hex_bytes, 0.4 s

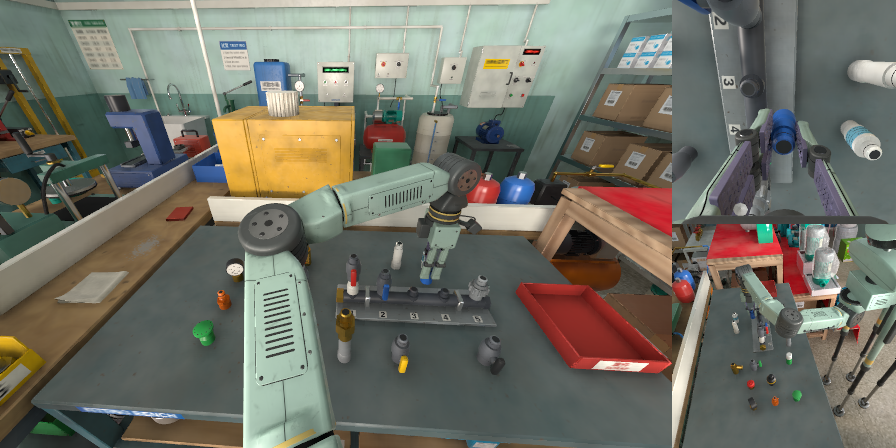R 232 420 454, 0 100 0, 6 0 100, 23. Base. Camera 516, 0 54 84, 100 0 0

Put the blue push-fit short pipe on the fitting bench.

8044E36CE800800800E1B800800800
